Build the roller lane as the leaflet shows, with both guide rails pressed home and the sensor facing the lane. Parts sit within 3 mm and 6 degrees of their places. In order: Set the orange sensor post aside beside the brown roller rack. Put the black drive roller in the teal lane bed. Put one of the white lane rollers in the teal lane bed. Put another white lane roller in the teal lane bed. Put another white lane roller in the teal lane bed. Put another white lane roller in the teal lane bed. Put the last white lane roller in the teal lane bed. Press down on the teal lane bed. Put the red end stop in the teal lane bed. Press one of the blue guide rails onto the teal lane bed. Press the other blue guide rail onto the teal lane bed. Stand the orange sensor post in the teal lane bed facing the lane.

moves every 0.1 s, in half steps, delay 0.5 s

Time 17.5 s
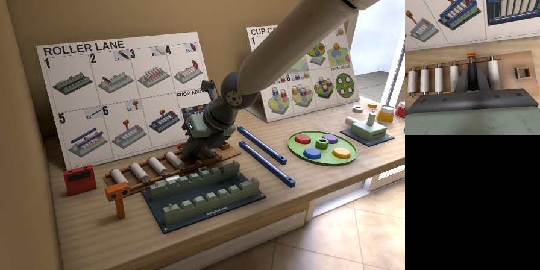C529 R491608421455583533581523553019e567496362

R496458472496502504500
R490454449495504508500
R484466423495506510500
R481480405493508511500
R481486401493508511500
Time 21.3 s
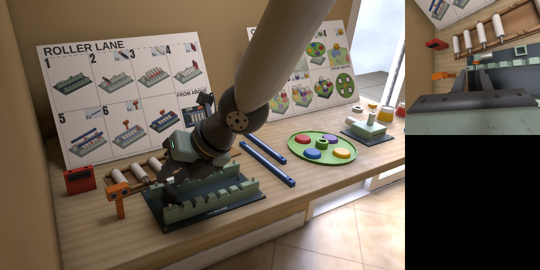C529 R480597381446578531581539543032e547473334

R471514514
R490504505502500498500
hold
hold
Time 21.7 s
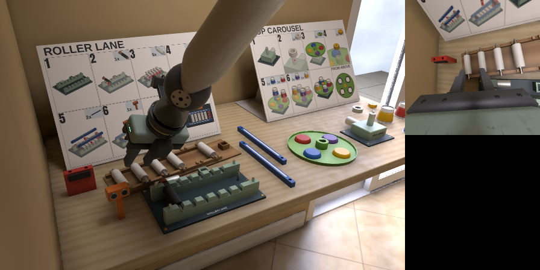C529 R462596393453582532582527551032e541482339

R496522496500498502500
R491542493
R489546493
R492534495
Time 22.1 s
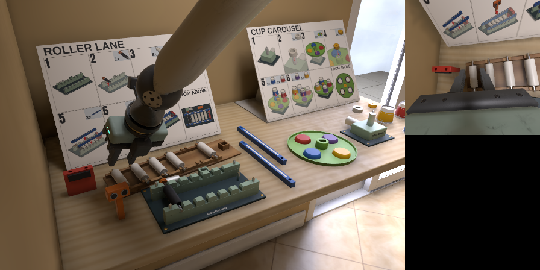C529 R455599397456584533582522553032e537489342

R496518498
R500506500
hold
hold
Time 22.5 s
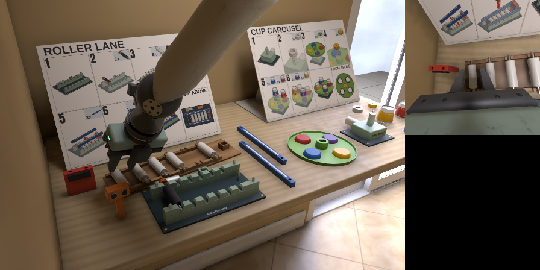C529 R454603396455583532581523554032e535491342

R500500500500500500477
hold
hold
hold
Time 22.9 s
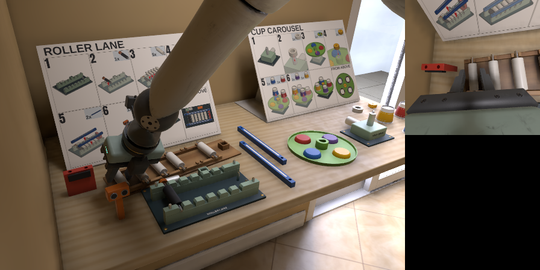C529 R452608395455583532581523554032e532494341

R500498500
R500486500
R504468500500502502500
R518448493497504508500
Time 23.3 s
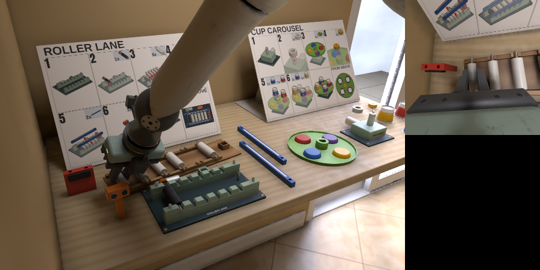C529 R453608395455583532581523554018e532494341

R535438485491504515500
R560452474487506519500
R582472464488506521500
R589484459488506521500e585458512
R591490459486506521500e592468519
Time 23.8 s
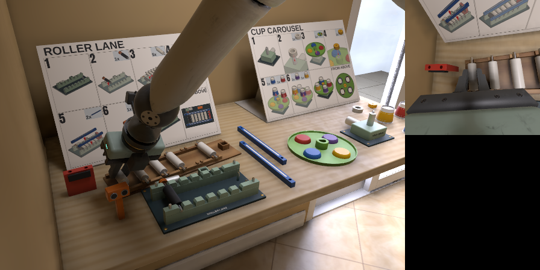C529 R453605395455583533581523553018e533492341

R591498461486506521500e588478522
R585508462487506519500e576490524
R560526474491504515500
R531540486493504511500
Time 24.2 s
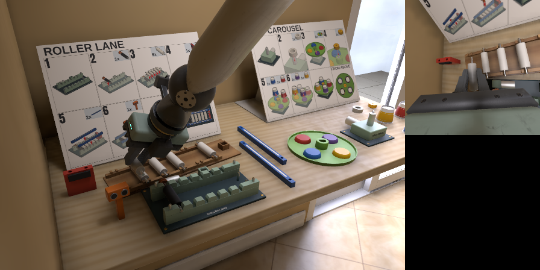C529 R465595390445578529579538548018e547480341

R510530493
R504512498498500502500
hold
hold
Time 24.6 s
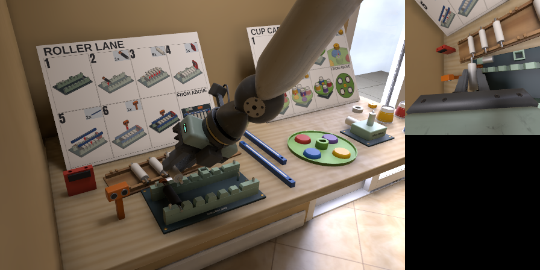C529 R485594381435572525575554539018e565474345

R498508500
R498516500
R500520500
R500518500
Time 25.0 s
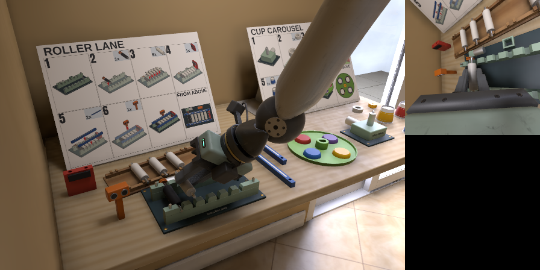C529 R489599379432569524572559536018e567478349

R500516500
R500514500
R500508500
hold
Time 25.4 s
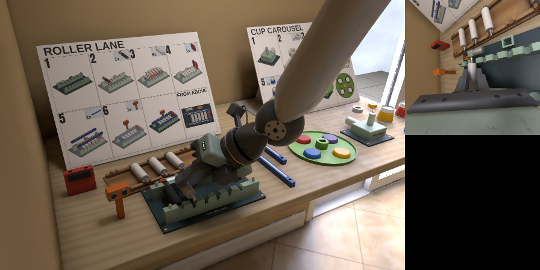C529 R489601380432569524572559536018e566479350

hold
R500502502500500500510
R500500502500500500509
R500500500
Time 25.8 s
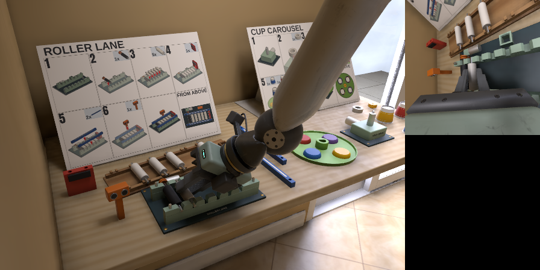C529 R489605379432569524572559536018e564482352

hold
R502494502
R508480505
R503466516504498494500
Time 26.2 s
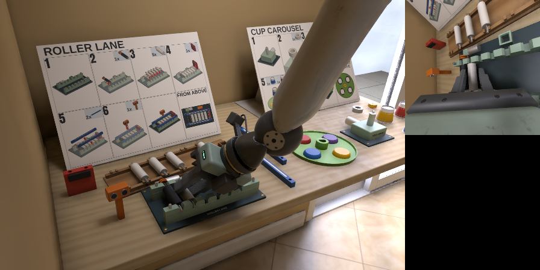C529 R489605380432569523572559536028e564482352

R484458533509496485500
R459464549512494479505
R438480557514492475500
R424494562514492475500
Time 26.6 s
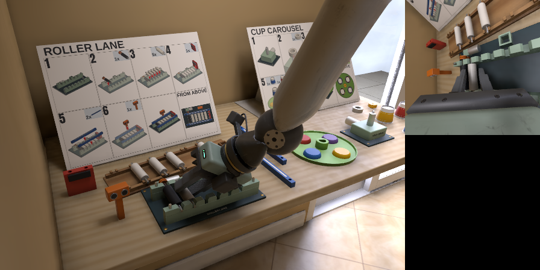C529 R489604380432569524572559536027e565482352

R418498562514492475500
R428504555514492475500
R441516540512494479500
R460518525509496487500
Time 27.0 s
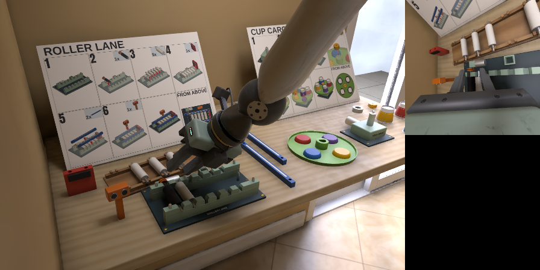C529 R486597387438574526576550541032e564477347

hold
R498502502
R500500500
hold
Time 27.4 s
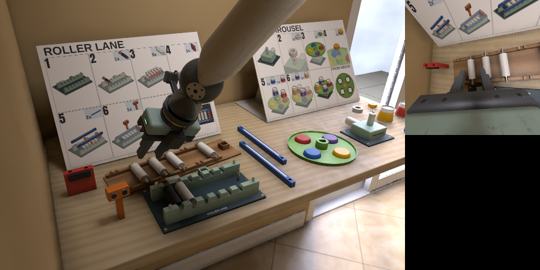C529 R468597401453582531581527552032e551484347

hold
R496522496500500498500
R492544495
R490548495
